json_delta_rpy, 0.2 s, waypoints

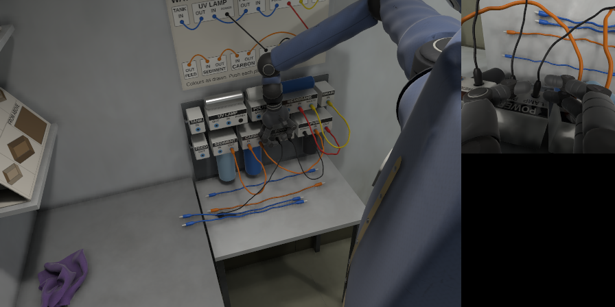R 580 -749 943, -4 -12 -99, 72 68 -11, 20, tips 0 -23 159, 15 19 160, -15 19 160. Base. Camera 152 473 1883, 38 -70 -61, -91 -41 -9

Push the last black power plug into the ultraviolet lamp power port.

{"arm": {"position": {"x": 4.0, "y": 35.5, "z": 14.0}, "rotation": {"roll": -0.2, "pitch": 1.4, "yaw": 3.8}, "grip": 0.12, "thumb": {"thumb_x": 0.0, "thumb_y": 1.8, "thumb_z": -0.2}, "index": {"index_x": 0.0, "index_y": 0.5, "index_z": -0.1}, "middle": {"middle_x": 0.0, "middle_y": 0.5, "middle_z": 0.1}}, "base": {"forward": 0.1, "left": 0.0, "turn_left": 0.1}}
